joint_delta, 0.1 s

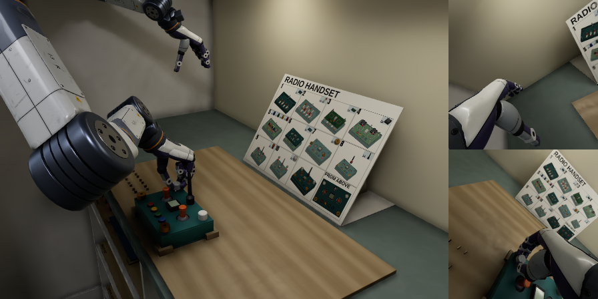R joints 11 52 -56 125 2 -68 70, 395 -197 68, 1 1 -100, 100 0 1, 10, tips 14 31 123, 24 56 124, 6 57 125, -10 43 56, -22 42 51. L joints 94 37 -107 90 -122 56 -114, 664 167 268, 0 0 -100, -100 1 0, 96, tips 15 12 123, 21 -106 124, 4 -106 125, -13 -106 122, -28 -104 102. Torso joints 886. Base. Camera 21 -934 509, 53 75 -39, 82 -58 0

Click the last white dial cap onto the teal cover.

R498498499498496502501490t502520493i498492497m499490496r500500500l500500501 Lt500500500i500500500 B500500500
